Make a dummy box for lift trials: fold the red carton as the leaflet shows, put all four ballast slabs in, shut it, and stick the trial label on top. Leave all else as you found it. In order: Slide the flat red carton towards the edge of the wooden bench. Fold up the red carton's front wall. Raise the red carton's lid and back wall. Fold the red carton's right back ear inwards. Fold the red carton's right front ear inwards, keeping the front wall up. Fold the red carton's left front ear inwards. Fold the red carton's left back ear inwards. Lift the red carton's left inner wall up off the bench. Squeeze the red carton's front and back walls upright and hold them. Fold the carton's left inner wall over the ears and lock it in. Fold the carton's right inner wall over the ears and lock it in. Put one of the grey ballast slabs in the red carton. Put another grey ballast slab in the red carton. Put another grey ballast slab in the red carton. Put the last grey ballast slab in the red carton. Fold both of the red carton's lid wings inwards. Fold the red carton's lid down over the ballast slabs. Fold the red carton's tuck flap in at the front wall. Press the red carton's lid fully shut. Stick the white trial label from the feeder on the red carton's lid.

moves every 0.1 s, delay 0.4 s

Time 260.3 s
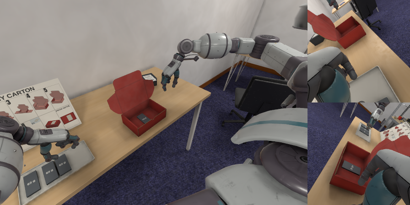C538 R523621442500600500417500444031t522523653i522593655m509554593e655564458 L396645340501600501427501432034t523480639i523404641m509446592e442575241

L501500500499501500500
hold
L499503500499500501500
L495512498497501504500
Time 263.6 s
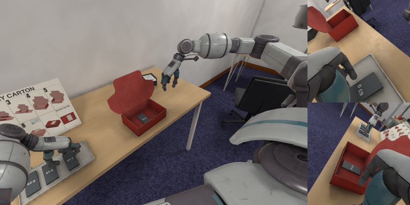C538 R523621442500600500417500444031t522523653i522593655m509554593e655564458 L395657341499600498423498436034t523480639i523404641m509446592e441578246

L499509500
L500508500
L500508500
L500509500
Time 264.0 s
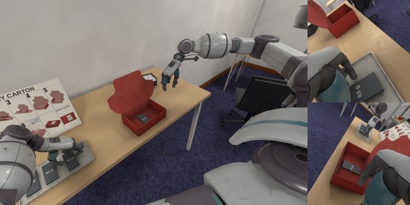C538 R523621442500600500417500444031t522523653i522593655m509554593e655564458 L397661343498600497426496433034t523480639i523404641m509446592e441579245

L499508499
Li499498502
Li499497503
Li500498501
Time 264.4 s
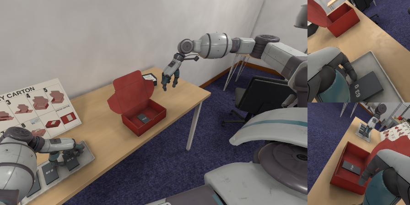C538 R524621442500600500417500444031t522523653i522593655m509554593e655564458 L397662343498600497427497432034t523480639i523405640m509446592e441580246

L499508499t501496494i501503496
L499509499t501494494i501504496
L499508499i501505497
Lt500497499i501505500
Lt500503502i500501501
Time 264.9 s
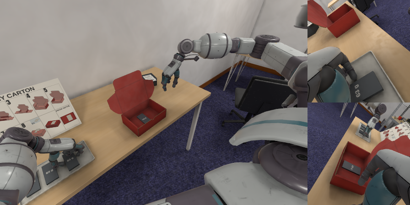C538 R524621442500600500417500444031t522523653i522593655m509554593e655564458 L397662343499600498426498432034t523480639i524405639m509446592e441581246

Lt500500502i500501500
Lt500497501i500503499m500500496
Lt500493500i501505499
L500501499m500500496e499495500
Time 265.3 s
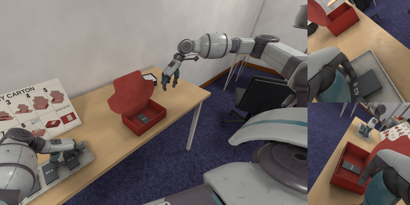C538 R523621442500600500417500444031t522523653i522593655m509554593e655564458 L397664344498600497426497432027t524475633i525409634m509446592e441581246

L500497499t501493497i501507499m500500496
L500494499m500500496
L500491500m500500496
L500492500t501493498i501507499m500500496
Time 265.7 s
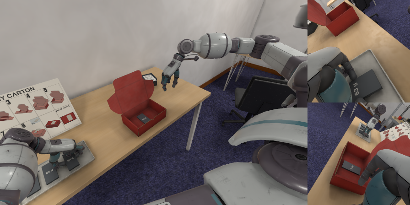C538 R523621442500600500417500444031t522523653i522593655m509554593e655564458 L397664343498600497427496432026t524475635i525411634m509446590e441581246

L500495500
Li501508498m500500496
hold
hold
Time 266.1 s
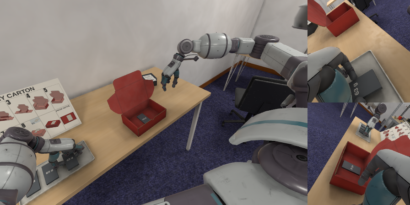C538 R523621442500600500417500444031t522523653i522593655m509554593e655564458 L396663343498600497426496432025t524474634i525411634m509446585e441579246

L501488500m500499498
L501470500
L503456502
L507452505
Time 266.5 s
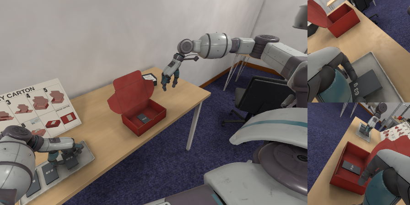C538 R523621442500600500417500444031t522523653i522593655m509554593e655564458 L396661343498600497426496432025t524474634i525411635m509446580e441579246

L517458512e501486494
L528466520
L537477527500499499500
L543487531501499498500
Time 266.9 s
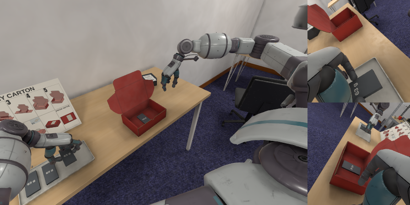C538 R523621442500600500417500444031t522523653i522593655m509554593e655564458 L397651343498600497427496432025t524474634i525411635m509445579e441576243

L545492532e499498503
L546494533
L546494533501499499500
L547495534502499498500
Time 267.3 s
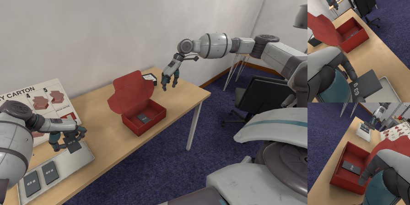C538 R523621442500600500417500444031t522523653i522593655m509554593e655564458 L405637349497600497427496432025t524474634i525411635m509445579e441572242

L547495533e497500512
L546495533e496499516
L546495534501499499500e496501519
L545496535e496503522
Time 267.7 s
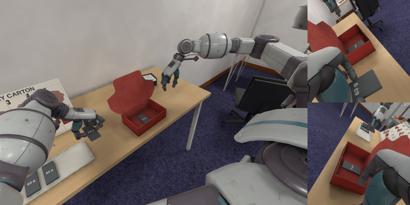C538 R523621442500600500417500444031t522523653i522593655m509554593e655564458 L426634363498600497428497431025t524474634i525411635m509445579e440572245

L544497536501500499500e495501528
L543498538501500499500e495502532
L542499540e496503535
L541499541e497503538
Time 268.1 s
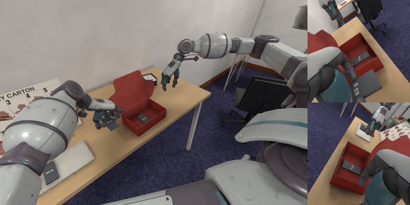C538 R523621442500600500417500444031t522523653i522593655m509554593e655564458 L443632375500600498428499431025t524474634i525411635m509445579e439572252

L540501540e498501539
L539503539
L534511535
L527526528
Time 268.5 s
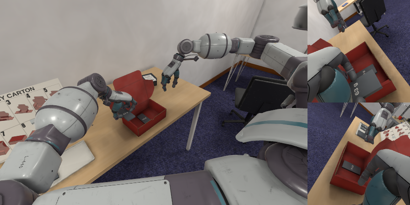C538 R523621442501600500417500444031t522523653i522593655m509554593e655564458 L461631390501600499429499430025t524474634i525411635m509445579e437573265

L517538517e503516519
L507544508e503517508
L501546501e503519501
L499545499e503520500
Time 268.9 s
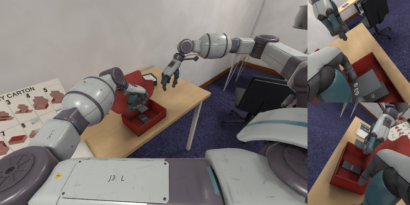C538 R523621442500600500417500444031t522523653i522593655m509554593e655564458 L479632407501600499428499430025t524474634i525411635m509445579e437575282

L499535499e502514499
L500522500
L500511500
L500510499
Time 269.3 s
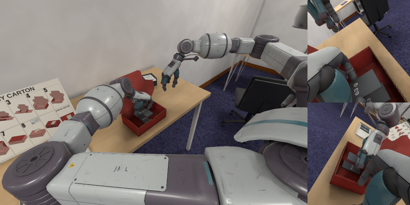C538 R523621442500600500417500444031t522523653i522593655m509554593e655564458 L484649412501600499428500430025t524474634i525411635m509445579e439582288

L499507499t500494499i502508497
hold
hold
hold
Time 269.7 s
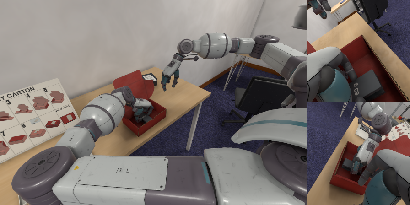C538 R523621442500600500417500444031t522523653i522593655m509554593e655564458 L484660412501600499428500430025t524474634i525411635m509445579e439586288

Lt500495499i500506498
Lt500499500i500502500
Lt500501500i500499500
hold
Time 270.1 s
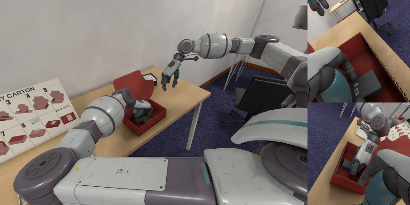C538 R523621442500600500417500444031t522523653i522593655m509554593e655564458 L484662412501600499429500430026t524474634i526412635m509445579e440587288

Lt500501499
Lt500501500i500499500
Lt499504502i500497501
Lt499505504i499495503
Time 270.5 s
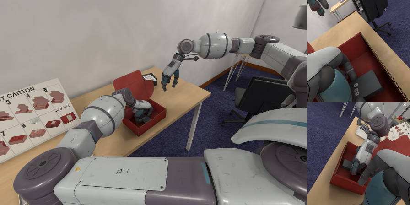C538 R523621442500600500417500444031t522523653i522593655m509554593e655564458 L484661412501600499429500430027t524475635i525411635m509445579e440587288

Lt500503502m500501503
Lt500500501i499498502m500500507
Lm500499508
Lm500500508
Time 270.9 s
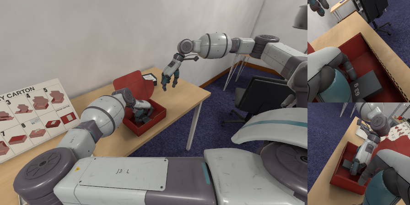C538 R523621442500600500417500444031t522523653i522593655m509554593e655564458 L484661412501600499429500430031t524478635i525408636m509445579e440587288

Lt500499499i499500500m500500507
Lm500501506
hold
L500495500t499501503i499499503
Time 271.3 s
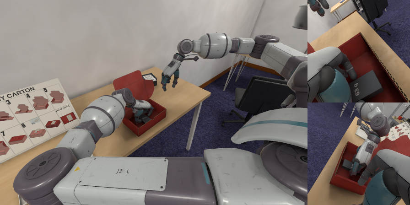C538 R523621442500600500417500444031t522523653i522593655m509554593e655564458 L484661412501600499429500430034t524479637i524405638m509444586e440587288

L500476500t499501503
L500455500e496480497
L500443500e496475497
L498444497e496476494
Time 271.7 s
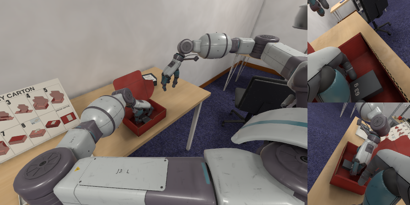C538 R523621442500600500417500444031t522523653i522593655m509554593e655564458 L484661412501600499429500430033t524479636i524405638m509445592e440587288

L488452487e496479483
L477464476e497485474
L467479467e498491464
L461492461e500496459
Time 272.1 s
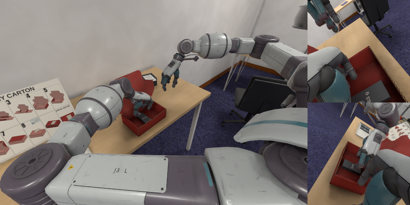C538 R523621442500600500417500444031t522523653i522593655m509554593e655564458 L484643412500600500429500430034t523479639i523404641m509446593e438581287

L459501459e501498458
L459500460e503498460
L460503460e504499461
L458502461e505498464
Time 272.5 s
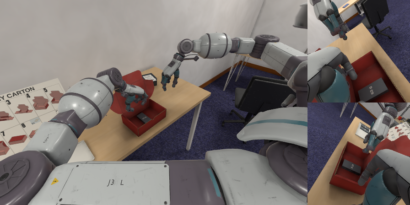C538 R523621442500600500417500444031t522523653i522593655m509554593e655564458 L474631402500600500429500430034t523479639i523404641m509445593e437574277

L457505462e505499469
L456506464e505498473
L456509466499501500500e505498476
L456510466e504498482
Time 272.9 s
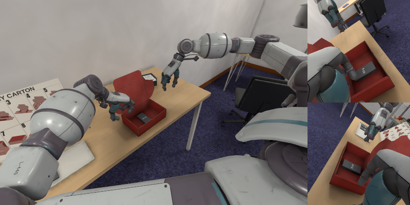C538 R523621442500600500417500444031t522523653i522593655m509554593e655564458 L457631385501600500429501430034t523479639i523404641m509445593e438573260

L456509466
L456509466
L456509466500501501500
L456510466
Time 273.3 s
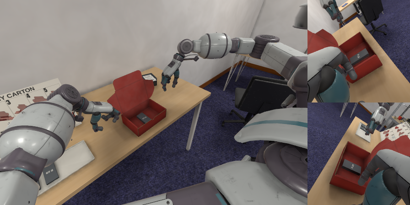C538 R523621442500600500417500444031t522523653i522593655m509554593e655564458 L441633373501600500428501430034t523479639i523404641m509445593e440573248

L455510466e502499493
L455510466e501498496
L456509467499501500500
L456510466
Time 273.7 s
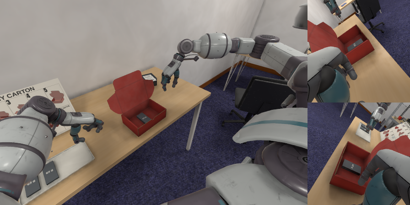C538 R523621442500600500417500444031t522523653i522593655m509554593e655564458 L420637357501600501427501431034t523479639i523404641m509445593e441573242

L456510466
L456510466
L456509467499501501500e498501510
L460509470e496500514
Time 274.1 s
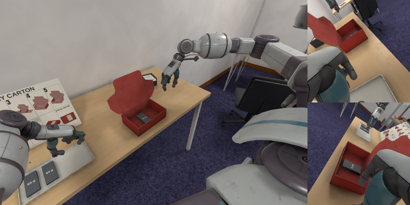C538 R523621442500600500417500444031t522523653i522593655m509554593e655564458 L402641344502600501427502432034t523479639i523404641m509445593e442573239

L475505481
hold
hold
L501500501
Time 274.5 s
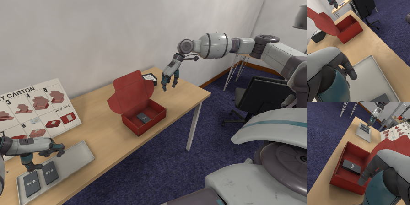C538 R523621442500600500417500444031t522523653i522593655m509554593e655564458 L386645332502600501426502433034t523479639i523404641m509445593e441575242

L500503501
L500514502499500501500
L500526503498500502500
L500532503497501503500
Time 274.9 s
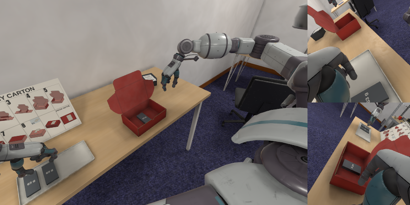C538 R523621442500600500417500444031t522523653i522593655m509554593e655564458 L380646327501600500426501433034t523479639i523404641m509445593e441575245

L501530502
L501522502
L500515500500500501500
L500510500
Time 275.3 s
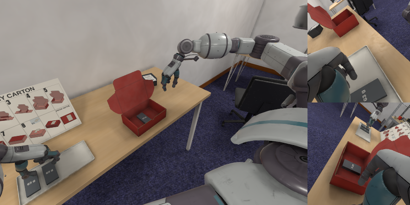C538 R523621442500600500417500444031t522523653i522593655m509554593e655564458 L380653328499600498426498433034t523479639i523404641m509445593e441577246

L500509500
L500508500
L499509499
L499509499i499498501
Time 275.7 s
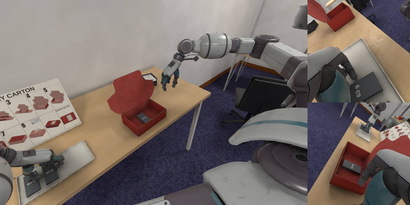C538 R523621442500600500417500444031t522523653i522593655m509554593e655564458 L380661328498600497425496434034t523479639i523404641m509445593e441580248

Lt500501500
Li499497502
Li499496502
Lt501499497i500499499
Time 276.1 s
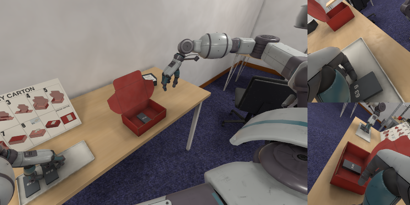C538 R524621442500600500417500444031t522523653i522593655m509554593e655564458 L380662328498600497425497434033t523479639i524406640m509445593e441581248

L499509499t501495494i501503496
L499509499i501504497
Lt501496497i501506498
L499505498t500498499i500505500
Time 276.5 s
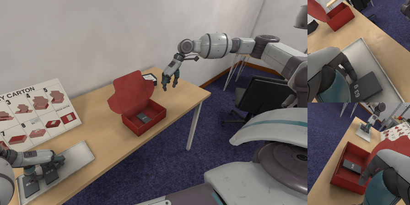C538 R524621442500600500417500444031t522523653i522593655m509554593e655564458 L380662328498600498425497433033t523480639i524406639m509445593e441581248

Lt500498500i500501500
Lt500501502i500501500
Lt500498501i500503499m500500497
Lt500495501i501506499m500501496
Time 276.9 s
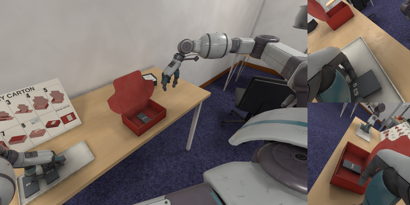C538 R524621442500600500417500444031t522523653i522593655m509554593e655564458 L380664328498600497425497433027t524475633i525409635m509445593e441582248

L499502499
L499498499t501493497i501508498m500500496
L499494499t501493497i501508499m500500496e499494500
L500491499m500500496
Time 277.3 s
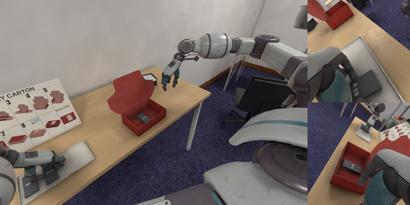C538 R524621442500600500417500444031t522523653i522593655m509554593e655564458 L380664328497600497425496433026t524475634i525410634m509445591e441581248

L500492500m500500496
hold
Li501507498m500500496
L500500500
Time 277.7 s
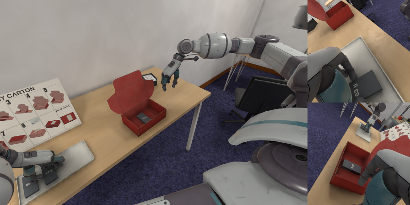C538 R523621442500600500417500444031t522523653i522593655m509554593e655564458 L379662328497600497425496434025t524474634i525412635m509446586e441580248

L500499500m500499497
L501484500
L501465500
L505452503
